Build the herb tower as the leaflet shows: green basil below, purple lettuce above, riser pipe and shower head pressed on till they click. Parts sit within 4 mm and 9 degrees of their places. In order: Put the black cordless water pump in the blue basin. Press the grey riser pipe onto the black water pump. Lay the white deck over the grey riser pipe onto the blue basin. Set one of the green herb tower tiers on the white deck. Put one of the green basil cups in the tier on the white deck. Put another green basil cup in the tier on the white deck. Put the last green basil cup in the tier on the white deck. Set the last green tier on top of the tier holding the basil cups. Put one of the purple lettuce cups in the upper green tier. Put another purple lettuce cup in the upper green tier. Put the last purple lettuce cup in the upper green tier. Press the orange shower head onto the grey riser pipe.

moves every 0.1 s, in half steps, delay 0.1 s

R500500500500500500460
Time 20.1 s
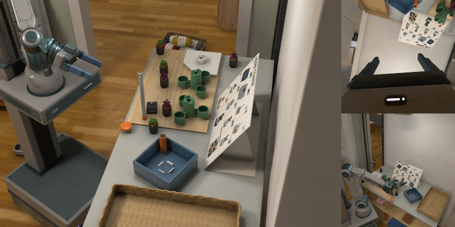C543 R430746567590535473515533593110e350686657

R504494508500498503460
R512486518501494506468
R527484538501488513500
R542488561502480521500
R555502578502474528500
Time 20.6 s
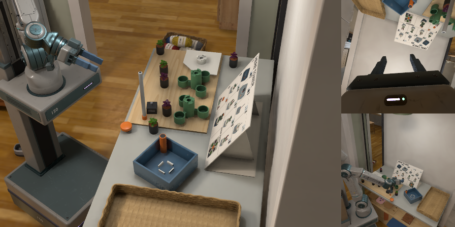C543 R434743573588542479506533594066e348686659

R564522584501470533500
R565540585499466536500
R562552582497464539500
R559560580494462540500
R554564577490462539500
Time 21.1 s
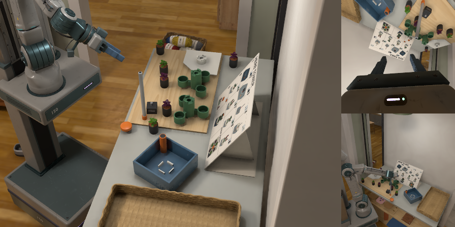C543 R450752595572569503468530590066e351686657

R549570573487462540500
R546574571485460538500
R543580564482460539500
R539584559479460537500
R534586553476460534500
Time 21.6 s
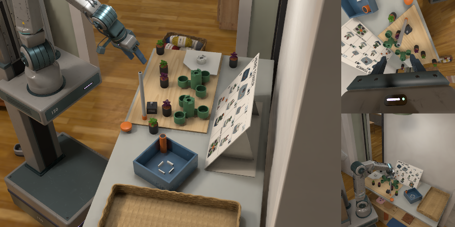C543 R463773613538592512429521567066e364684641

R530590548473460532500
R523596540472462529500
R520602534472462527500
R514604525470464523500
R510606517469466520500
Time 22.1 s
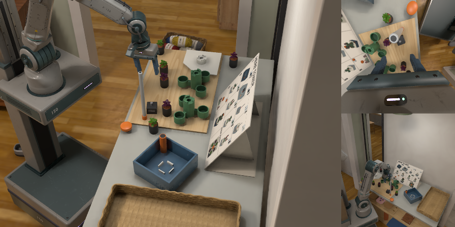C543 R470799624509600496406510532066e389690625

R505604511470470518500
R500598503472472515500
R498580499479478509500e565538512
R497556498487486505500
R497530498493492503500
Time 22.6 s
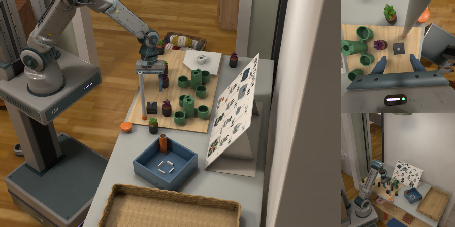C543 R471824626499596473400501507066e412702626

R498512499
hold
hold
R498500499
R499514494
R499532487499502502500
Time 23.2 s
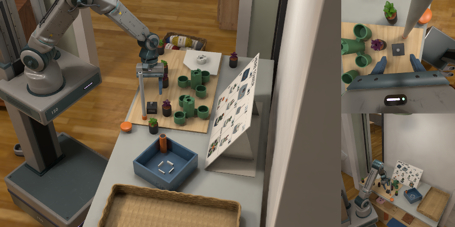C543 R471827626499596471400500504066e416704627

R498552482
R498564479
R498554482
R499538487
R499518494
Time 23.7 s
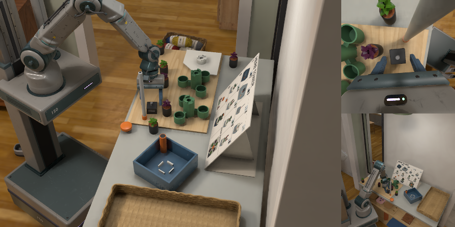C543 R470840621498595470400499505066e423710626

hold
hold
R500500500500500500469
hold
hold
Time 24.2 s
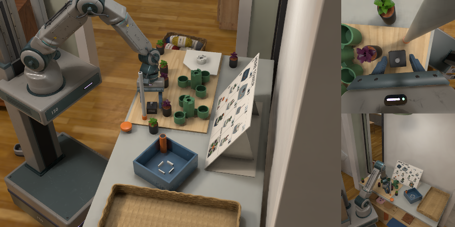C543 R470842621498595470400499505048e425712626

hold
R500496500
R500482500
R500466497e479482492
R498458499e474480492
R500460500e476480496
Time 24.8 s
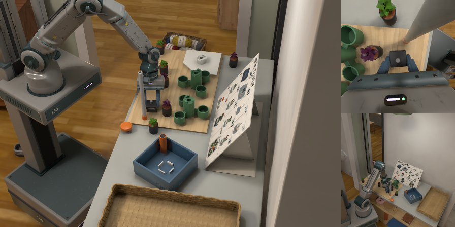C543 R470838621498595470400499505043e422710625

R500476500e487488498
hold
hold
hold
R485496507500498500500
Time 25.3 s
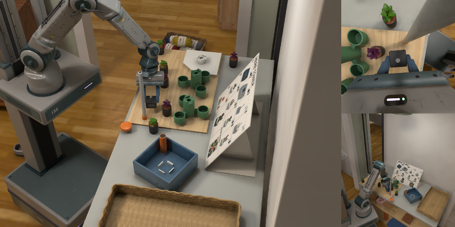C543 R470833620498596470400499505043e419707625

R469492513500496500500
R445484520498492499500
R426476522500488500500
R411468516499484502500
R407462501499482502500
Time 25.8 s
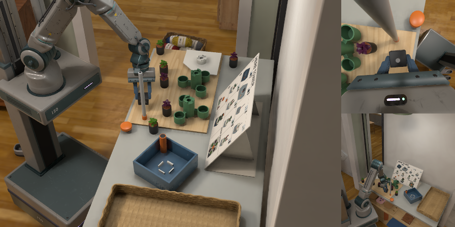C543 R460830624500595470400500499043e412701628

R418454474500480500500
R436448445500480500500
R462448422499480502500
R488452409499478502500
R510456402500478500500
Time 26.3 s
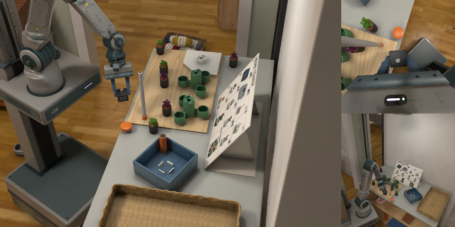C543 R441818615505595471402500481043e388689630

R523462401500478500500
R532468403499478502500
R539474403497476500500
R546482403498476499500e509514445
R552488405498476499500
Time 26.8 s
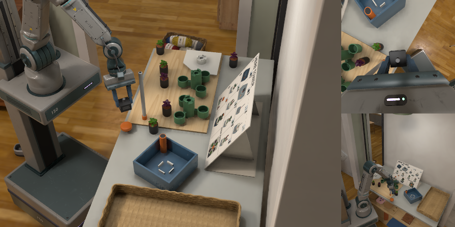C543 R447809589510596473408499461043e382688623

R555496407500476500500
R559502412500476500500
R562512414498478499500
R563522417498478499500
R564534423500480497500
